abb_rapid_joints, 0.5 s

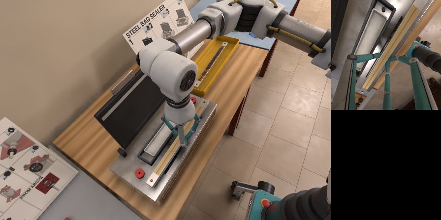R joints 105 20 -88 95 -81 94 80, 482 40 960, 0 -1 -100, -100 8 0, 14, tips 0 -21 198, 3 9 195, -4 9 195. Torso joints 274. Base. Camera 322 304 1532, 38 -48 -79, -87 -47 -13
MoveAbsJ [105.3,20.5,-88.4,95.0,-81.3,94.4,79.7], vmax, fine, tool0;
g_MoveTo 14.3;
Set_thumb [0.0,-21.0,198.0];
Set_index [2.9,9.3,195.1];
Set_middle [-3.6,9.2,195.2];
Set_torso [274.0];
Set_base [0.0,0.0,0.0];

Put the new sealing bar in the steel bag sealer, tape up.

MoveAbsJ [105.1,20.6,-88.5,94.8,-81.4,94.3,79.0], vmax, fine, tool0;
g_MoveTo 50.5;
Set_thumb [0.0,23.4,178.2];
Set_index [-32.0,-17.9,170.3];
Set_middle [31.0,-17.9,171.1];
Set_base [0.1,0.2,0.0];
